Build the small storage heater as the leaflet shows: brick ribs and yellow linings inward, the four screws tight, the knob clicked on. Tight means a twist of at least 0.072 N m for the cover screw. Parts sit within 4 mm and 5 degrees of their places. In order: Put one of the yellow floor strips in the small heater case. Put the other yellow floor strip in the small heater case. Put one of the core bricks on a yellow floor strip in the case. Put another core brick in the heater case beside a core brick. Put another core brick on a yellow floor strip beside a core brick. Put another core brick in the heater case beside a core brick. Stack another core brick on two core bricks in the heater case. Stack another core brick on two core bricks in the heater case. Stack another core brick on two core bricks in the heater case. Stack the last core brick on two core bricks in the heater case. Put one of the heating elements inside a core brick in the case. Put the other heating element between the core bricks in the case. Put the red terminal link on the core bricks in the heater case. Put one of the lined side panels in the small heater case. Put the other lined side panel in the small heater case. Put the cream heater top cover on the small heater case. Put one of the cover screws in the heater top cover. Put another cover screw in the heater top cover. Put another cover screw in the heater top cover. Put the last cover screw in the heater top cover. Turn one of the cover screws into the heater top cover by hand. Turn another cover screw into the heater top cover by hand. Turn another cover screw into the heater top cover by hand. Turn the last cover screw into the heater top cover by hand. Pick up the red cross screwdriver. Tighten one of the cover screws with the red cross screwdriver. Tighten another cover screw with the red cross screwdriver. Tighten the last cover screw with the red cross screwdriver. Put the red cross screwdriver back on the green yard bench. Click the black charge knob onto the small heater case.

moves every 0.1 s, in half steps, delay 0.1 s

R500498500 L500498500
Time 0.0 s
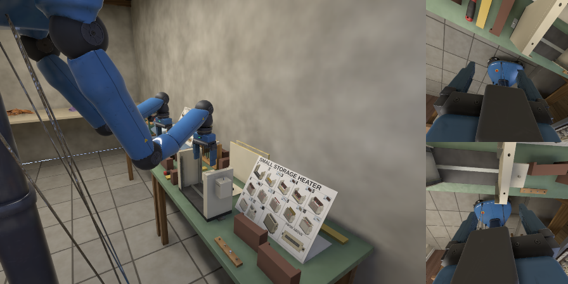C519 R491600476500600500572500431094e448566413 L431600547500600500572500431094e379562490

B501501499
B504502498
B508504495
R500496502 B512506492
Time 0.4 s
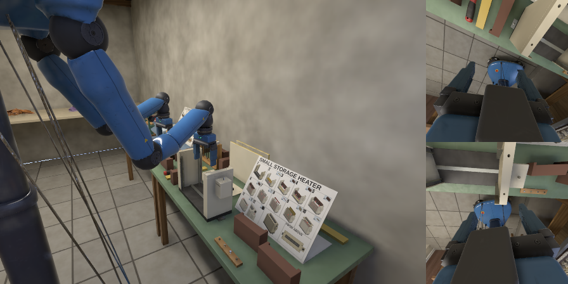C519 R491600476500600500572500431094e448566414 L432600548500600500572500431094e380562491

B516507490
B520509489
B523511486
B526512484
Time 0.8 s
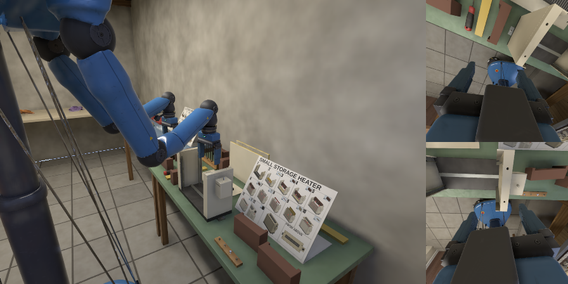C519 R496600480500600500570500429094e451566419 L438600553500600500570500429094e385562498

B529513483
B531514482
B532515480
B533515480
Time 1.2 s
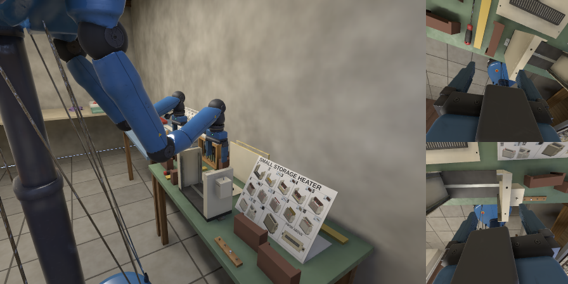C519 R504600486500600500566500425094e456566428 L451600563500600500566500425094e394562511

B534515480
B534515479
B534516479
B533516480
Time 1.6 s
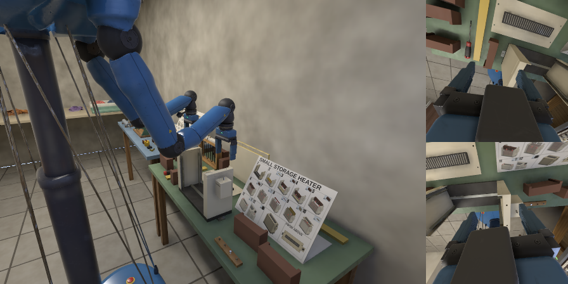C519 R516600494500600500561500421094e463566438 L468600574500600500561500421094e406562525

B531515481
B529513482
B528512483
B525511485
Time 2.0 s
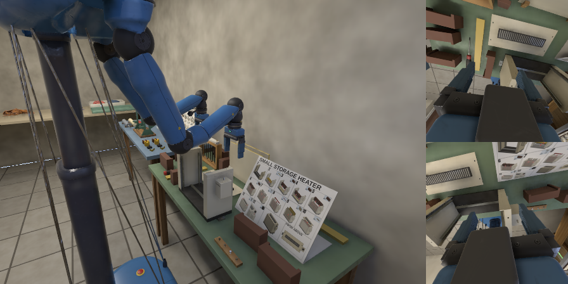C519 R526600501500600500556500417094e470566447 L483600583500600500556500417094e418562537

B522510487
B518509489
B515507491
B511505493
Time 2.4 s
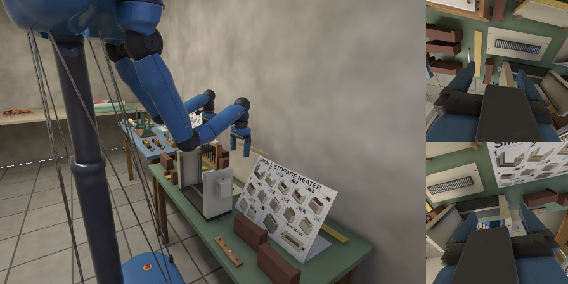C519 R533601504500600500553500415094e475566454 L492600588500600500553500415094e428562546

B507504495
hold
hold
hold
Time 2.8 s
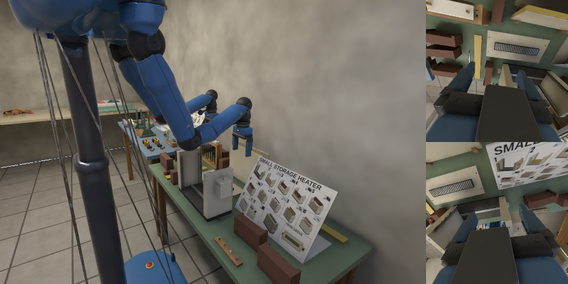C519 R535600505500600500552500414094e477566456 L496600590500600500552500414094e431562548

hold
hold
hold
R500498502 L500498502
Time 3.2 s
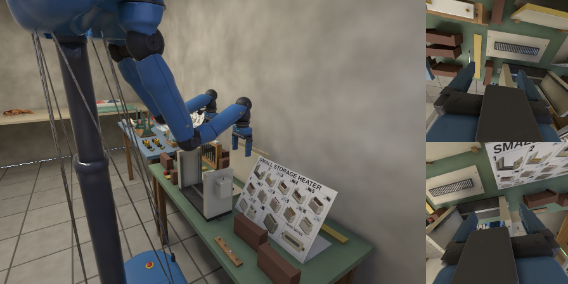C519 R535600505500600500552500414094e477566456 L496600590500600500552500414094e431562548

R500498500 L500498500
hold
hold
hold
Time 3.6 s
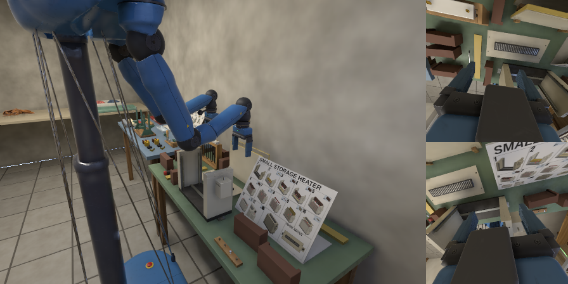C519 R535601505500600500552500414094e477566456 L496601590500600500552500414094e431562548

L497512507500500498500
L493532518501502496492
L487556527503502493500
L482576532502502491487
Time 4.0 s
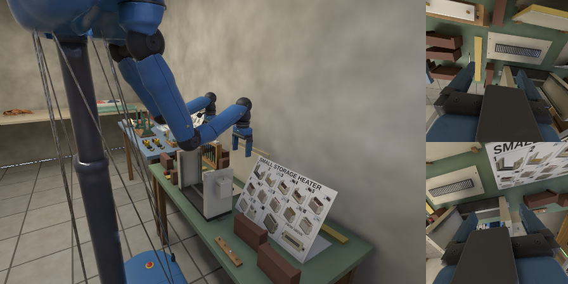C519 R535601505500600500552500414094e477566456 L495606592502600501551499414094e429563548

L476586533502502491500
L472586532504500489481
L466586527504500489500
L464586523506500491495
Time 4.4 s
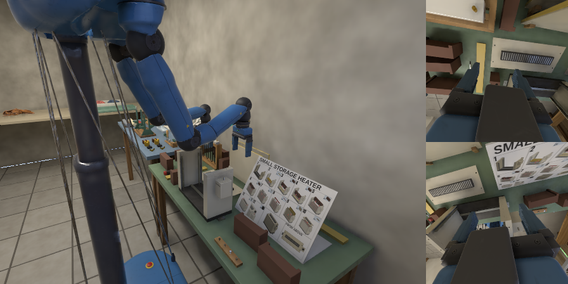C519 R535601505500600500552500414094e477566456 L489626600509600502550497414075e423566548

L459586520506500491500
L454584517506500491494
L449584512506498491500
L446582506508498490494
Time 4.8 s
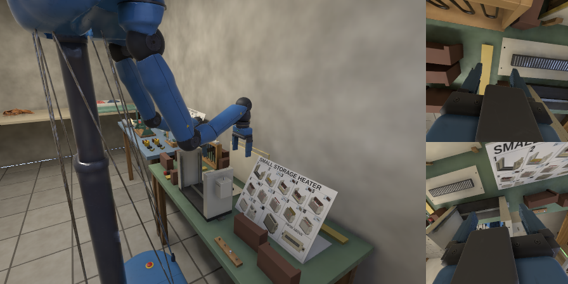C519 R535601505500600500552500414094e477566456 L480646604516599506550497414064e416568546

L443578503509496492500
L443572499509496494500
L453554497507498495500
L469532496506498497500
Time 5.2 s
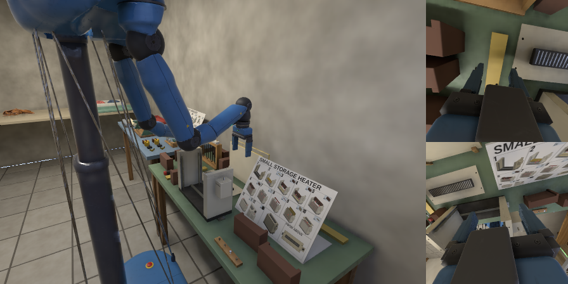C519 R535601505500600500552500414094e477566456 L468664604521597512552499415058e410570543

L485514497
L496500499500500500503
L500494502500500500500
hold
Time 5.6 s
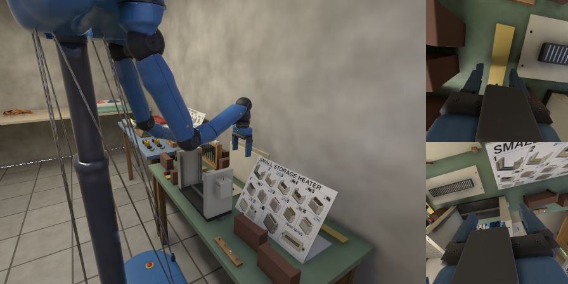C519 R535601505500600500552500414094e477566456 L465667604522597513553500415058e408571542

L500496500
L500496498500500500495
hold
hold
L500496500500500500505
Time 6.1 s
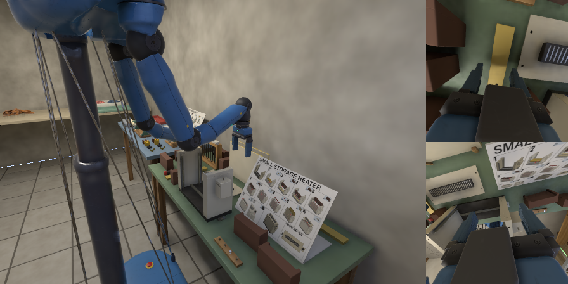C519 R535601505500600500552500414094e477566456 L465667604522597514553500415061e408571542

hold
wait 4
L500494500
L500492500
L498492500
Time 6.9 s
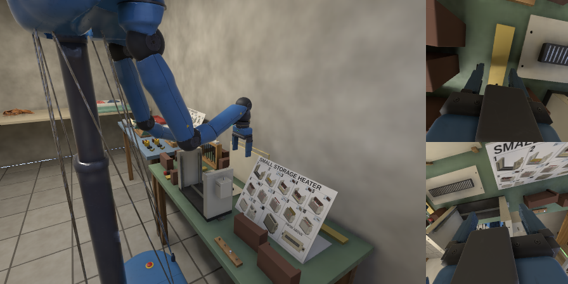C519 R535601505500600500552500414094e477566456 L465667604522597514553500415056e408571542

hold
L500494500
hold
L500496500500500500507
L504512497
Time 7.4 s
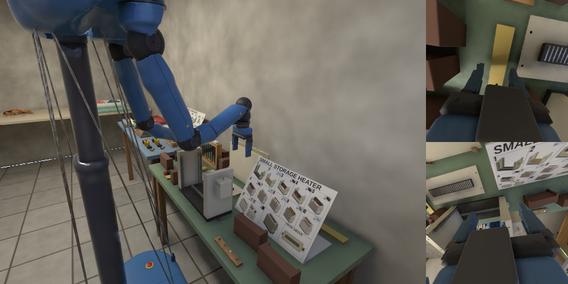C519 R535601505500600500552500414094e477566456 L465666604522597514553500415056e408571542

L507532497
L506530497
L502516498
L500504498
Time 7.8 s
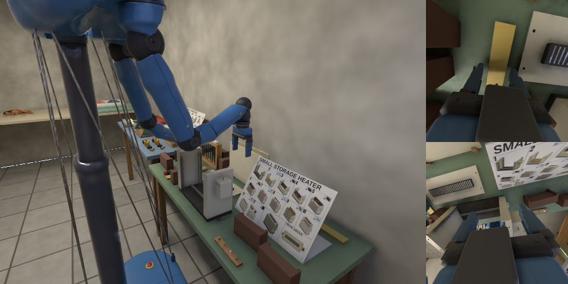C519 R535601505500600500552500414094e477566456 L466672604522597514553500415063e411570545

hold
hold
L500494500500500500460
L500496500500498500460
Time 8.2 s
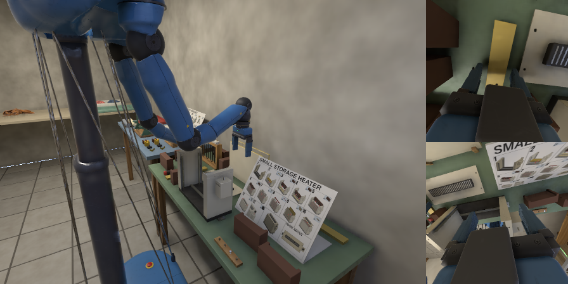C519 R535601505500600500552500414094e477566456 L466673603522597514553500415063e411569546

L500496500500498500460
hold
L500494500500502500460
L500494500500502500460
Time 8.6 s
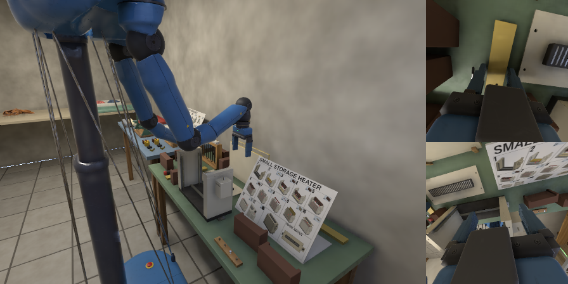C519 R535601505500600500552500414094e477566456 L466673603522597514553500416042e411569546

L500496500500500500490
L500496500500498500490
L500492500500500500490
L500484500
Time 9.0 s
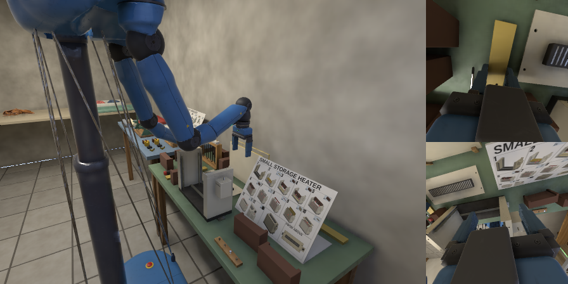C519 R535601505500600500552500414094e477566456 L466673603522597514553500415040e411569546

L498474500
L498462498
L500456498
L500460500
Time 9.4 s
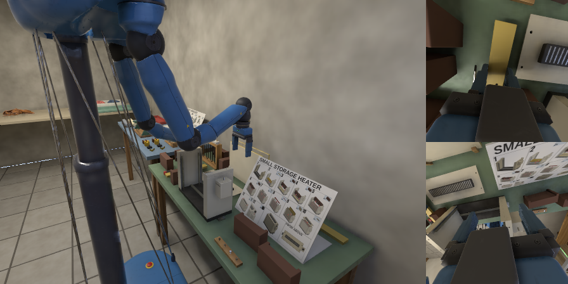C519 R535601505500600500552500414094e477566456 L466667603522597514553500415040e409571543

L500472500
L500484500
hold
L500496500
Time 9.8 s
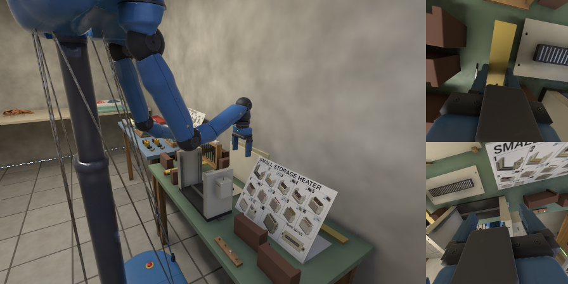C519 R535601505500600500552500414094e477566456 L466663603522597514553500415040e407571540

hold
R503496493500502500500 L504490499500502500500
R512496477502506498500 L516478497500506500500
R524496457503512495500 L533462492500514502500
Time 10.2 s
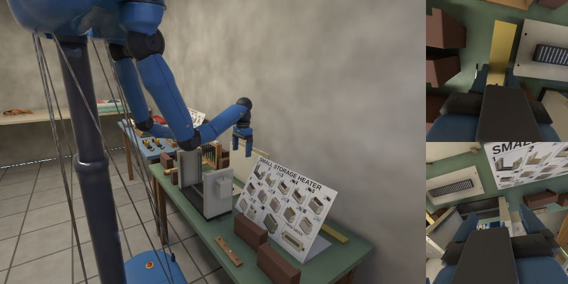C519 R535601504500600500551500414094e477566456 L467662603522597513552500414040e407571540

R538498432505520493500 L552440484501524506500
R546498412507526493500 L563424476499530506500
R544498402506528491500 L563418469499532506500
R538496399504528489500 L563416466499534506500
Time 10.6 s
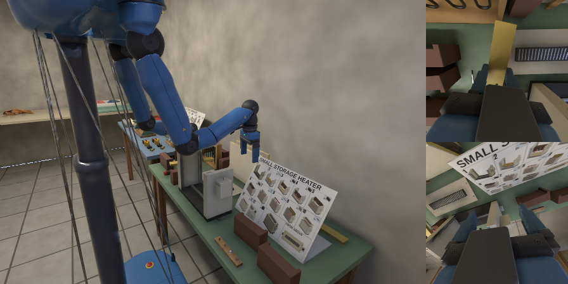C519 R543601491505600503538501408094e476568449 L477651600521597510538502407040e410571540

R531494396504528489500 L558414462499532506500
R525492395504528489500 L551414458501532506500
R518492395502530489500 L548414452501532506500
R514490393502530489500 L543414447500532508500
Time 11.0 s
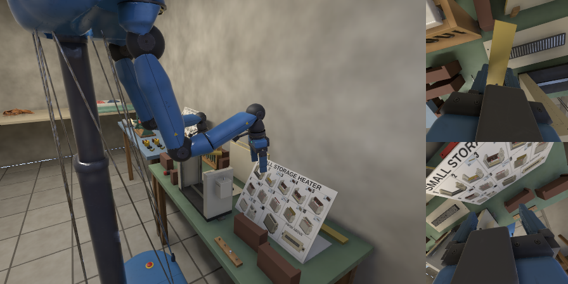C519 R550601465515599505515503401094e471571440 L491631590518598506510504401040e415570540

R507488391502530487500 L536416442500532508500
R500488392500530488500 L534420434502532508500
R494488393500530488500 L534430424502536508500
R490486404500526488500 L535446416502540508500
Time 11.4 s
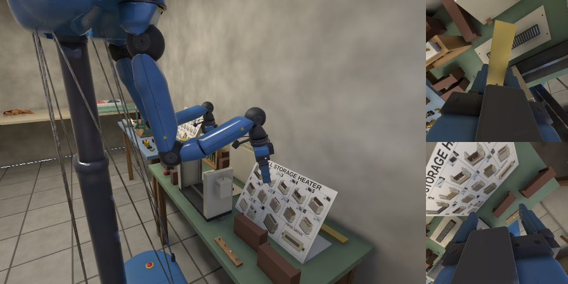C519 R551599441524597502492504400094e464572434 L499614576513599503485505401040e420569539

R488488429498520492500 L535466408502544510500
R492492457497512496500 L536488403502544510500
R497494482 L538506403500544510500
L534518404500544510500
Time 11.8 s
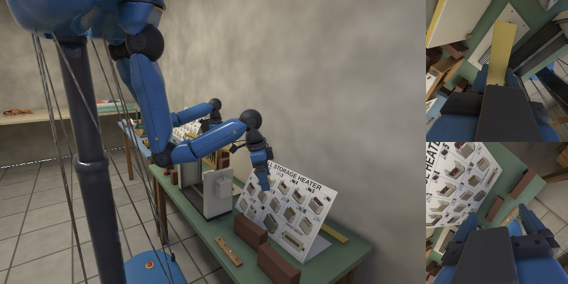C519 R549598427529596499480505402094e459573432 L507609555507600502453505412040e427567535

L528522403502544508500
L520526402503542507500
L512524404503542507500
L508520413501538506500
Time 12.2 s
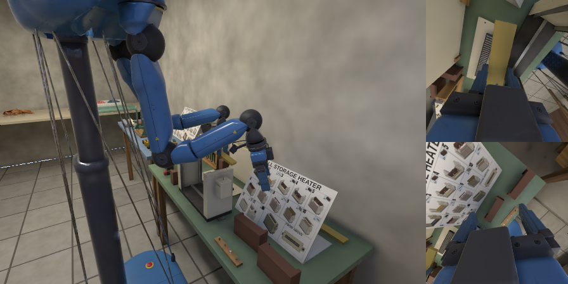C519 R549598427529596498480504402094e459573432 L513616534500600503426502432040e433565528

L504514436501526506500
L501506463501516504500
L501498485
L500496498
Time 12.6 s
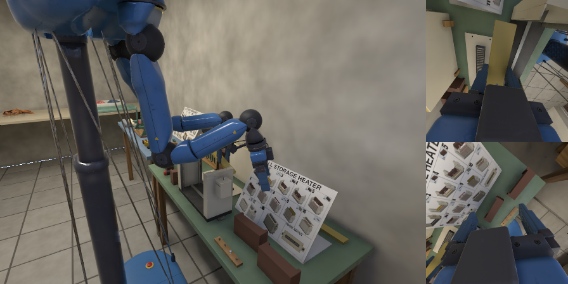C519 R549598427529596498480504402094e459573432 L513619521497600504415500447040e435564523

hold
hold
hold
hold
hold
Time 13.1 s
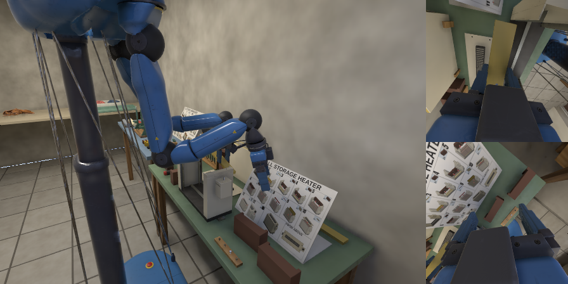C519 R549598427529596498480504402094e459573432 L513619521497600504415500447040e435564523

hold
hold
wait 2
R500492498
R500490498
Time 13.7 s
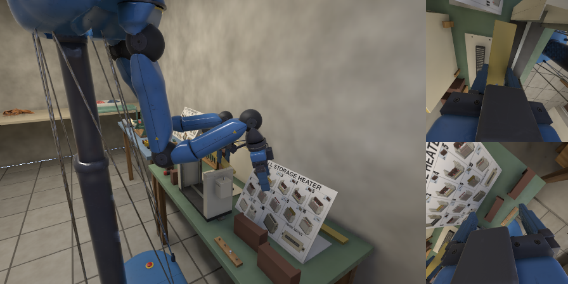C519 R549598427529596498480504402094e459573432 L513619521497600504415500447040e435564523

hold
hold
L498494498
L484494489
L468496480
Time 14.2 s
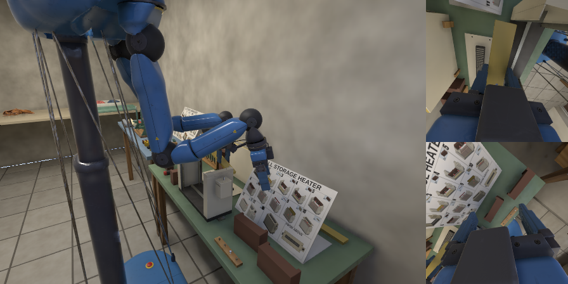C519 R549597427529596498480504402094e459573432 L513619521497600504415500447040e435564523

L449498469502500500500
L435496460
L430496454
L430498454
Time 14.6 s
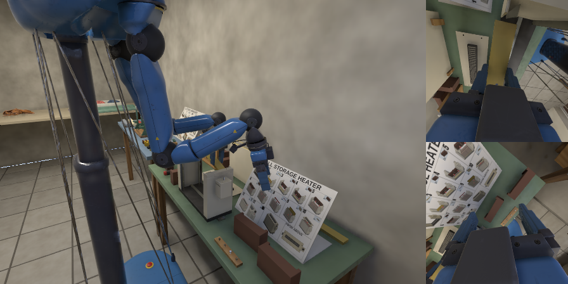C519 R549597427529596498480504402094e459573432 L503619515498600505415501447040e425568521

L440504453
L454514454500502502500
L481536465
L502558479
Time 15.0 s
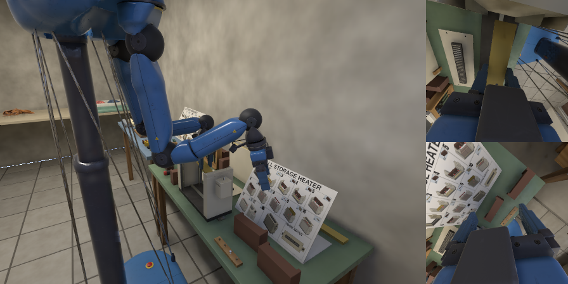C519 R549597427529596498480504402094e459573432 L490621504498600505415501447040e414571520

L506572491
L502580498
L500584500
L500584500500500498500
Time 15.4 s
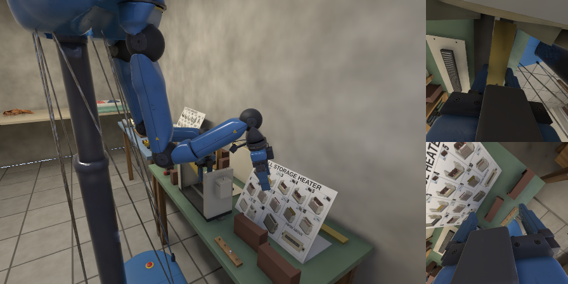C519 R549597427529596498480504402094e459573432 L490638502497600505415500448040e415571519

L500578500495500495500
L498570498488500492500
L497550496479500486500
L495530497474500483500
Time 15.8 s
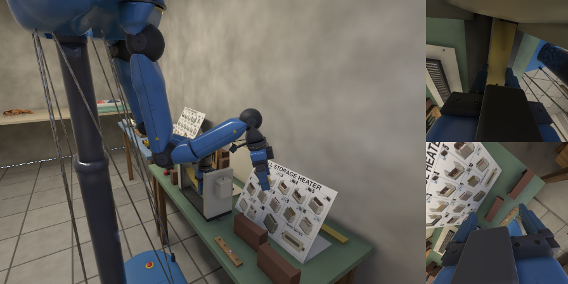C519 R549597427529596498480504402094e459573432 L490657501500600501415500448040e417570519

L495520497472500481500
L495516497474500483500
L491512496486498490500
L488510492
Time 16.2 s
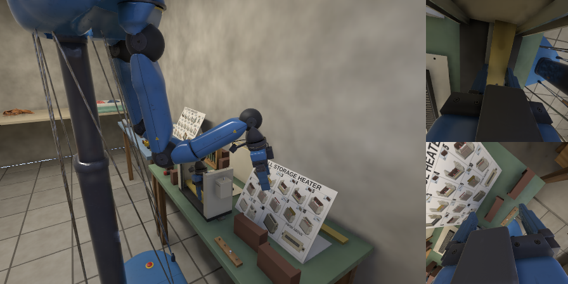C519 R549597427529596498480504402094e459573432 L489663500513597480415500448040e410572522

L491512494500500500500
L498514498
L498512500
L498504500
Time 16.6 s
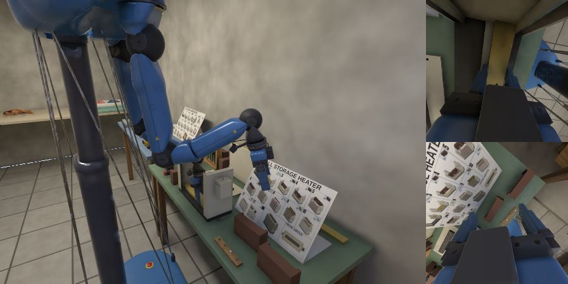C519 R549597427529596498480504402094e459573432 L488667499514597479415501447040e409572522

hold
hold
hold
L498496500500500500515
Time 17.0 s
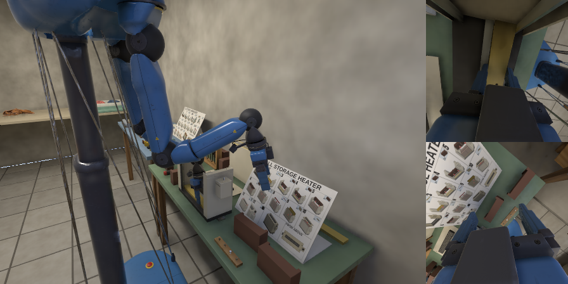C519 R549597427529596498480504402094e459573432 L488668500514597479415501447040e410572522

L498496500500500500509
hold
hold
R500496502 L502494500
R508502509500492502500 L502482500
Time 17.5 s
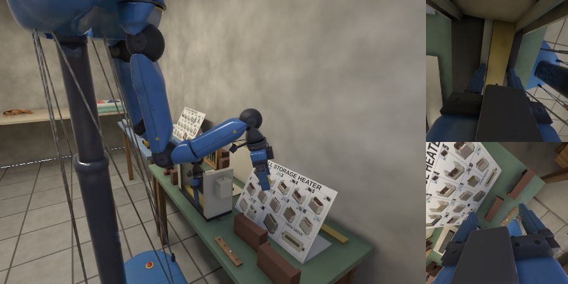C519 R549597427529596498480504402094e459573432 L487668500514597479415501447049e410572522

R518508517501478504496 L500468500
R528514531501460506500 L500462500
R539520545504446509493 L502462502
R543520553504440509500 L516466507500498498500
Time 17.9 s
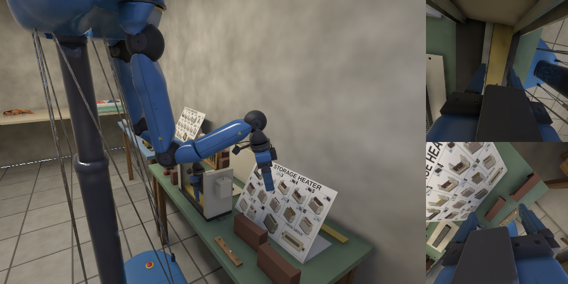C519 R553600431526596503497504400094e463573432 L487663500514597479415501447049e407573523

R543518553505438507497 L530466517501496494500
R539514556507438507500 L549452531502492489500
R537510556509438504497 L564436545502490487500
R533506557513436502500 L567428554501488485500
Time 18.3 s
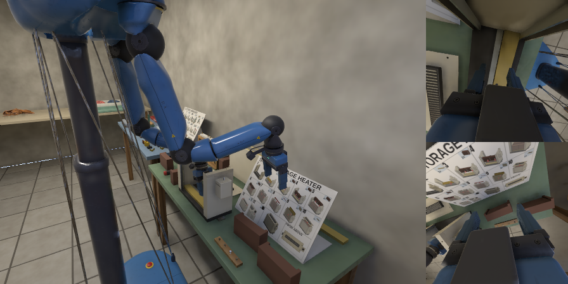C519 R562605443514597517542510410084e477569433 L494655503519596480417505444049e407573523

R529502557515438501496 L564426557503488483500
R527496558514438499500 L558424560503488485500
R525492558516438499497 L553424563503486485500
R522488561520440496500 L549422566505486485500
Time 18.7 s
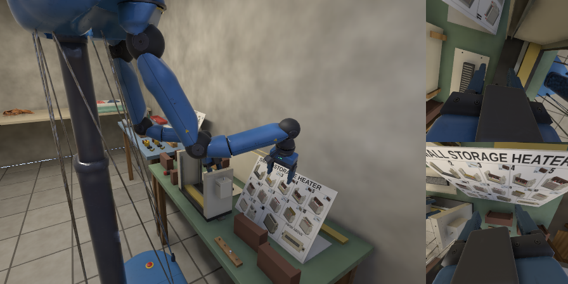C519 R569607456501595531579518442077e490564434 L508640516532593483424515437049e410572525

R520484559521440494497 L544422569505488485500
R517480558523440493500 L538420570505488485500
R514476560525442493497 L532420571508486486500
R511472559527444491500 L528418572508486486500
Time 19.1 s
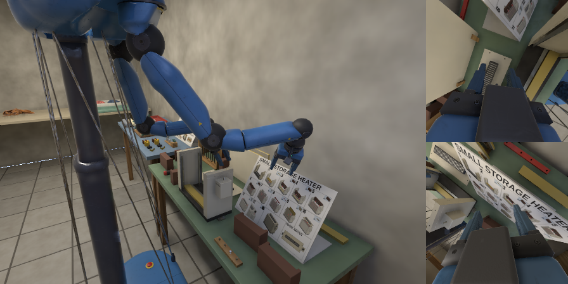C519 R574605469486589543597521487071e502557437 L518623531544589490433526430049e413572527

R509468559529446490496 L524418573506486487500
R505462558530446488500 L517418576508486486500
R502460555532450488500 L511416577508484486500
R500468543525464491500 L507416576508484486500
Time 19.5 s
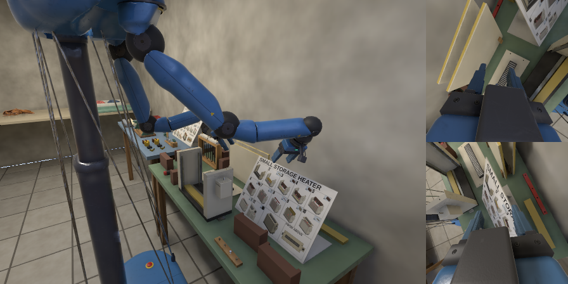C519 R576599482472580553594511533064e513547441 L524605548554584500444536425049e416571530

R501476526517478493500 L502416575508486486500
R500484512509488496500 L494416574510486486500
R498492502502496500503 L490414573510484486500
R500494498500500500500 L486414574510484486500
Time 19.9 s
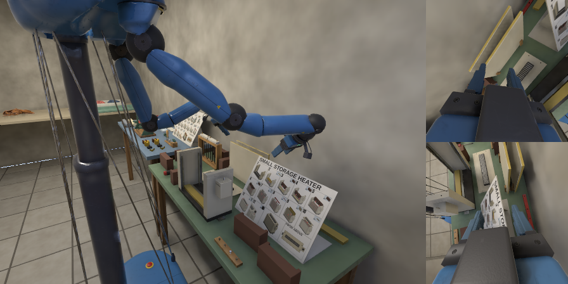C519 R576594489465574557585500552064e518541443 L524588565562578511457545422049e417570533

L479416573510484488500
R500496500 L473416572510484488500
R500496500500500500497 L469416571510484488500
L464416568510482488500
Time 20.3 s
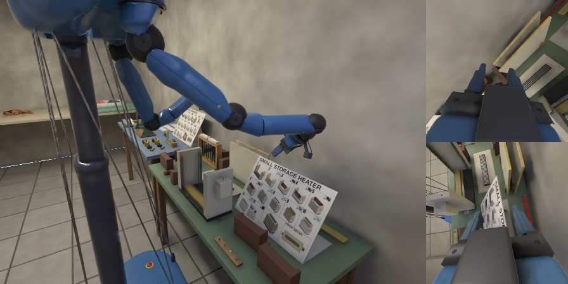C519 R576594489465574557585500552067e519541443 L520569581567570524472555421049e419569537

L460416565510482488500
L455418562510482488500
L451418560512482489500
L444418558512482489500
